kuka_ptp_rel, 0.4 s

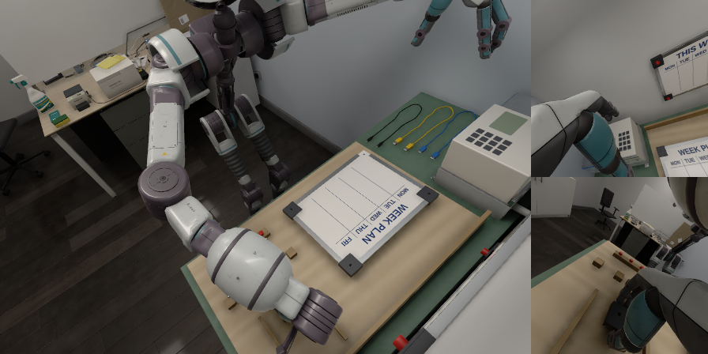R joints 107 33 -103 53 107 -109 -162, 776 -363 34, 0 -1 -100, -100 -2 0, 58, tips 21 19 153, 30 97 155, 6 97 155. L joints 126 49 -66 104 70 -105 62, 720 244 521, 0 0 -100, -97 -26 0, 119, tips 22 14 152, 30 -130 154, 6 -130 154. Torso joints 471. Base. Camera 1022 -424 891, -59 27 -76, 59 79 -18

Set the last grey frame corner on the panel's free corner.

R: GRIP(48.8)
R: SET_thumb({thumb_x 0.0, thumb_y 6.2, thumb_z 0.0})
R: SET_index({index_x 0.0, index_y -5.5, index_z 0.0})
R: SET_middle({middle_x 0.0, middle_y -6.1, middle_z 0.0})
